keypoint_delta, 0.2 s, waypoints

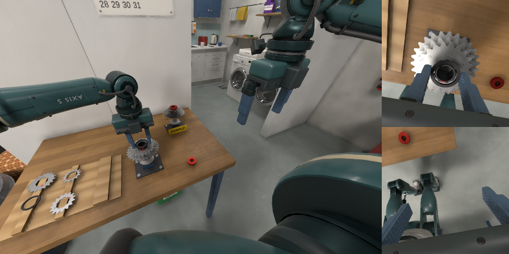R 174 168 271, 0 100 0, 91 0 42, 110. L -179 327 327, 0 100 0, 91 0 42, 44. Base. Camera 467, 0 62 79, 100 0 0

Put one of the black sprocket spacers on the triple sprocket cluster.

R500500500 L501505500494499497504499501 B500500500
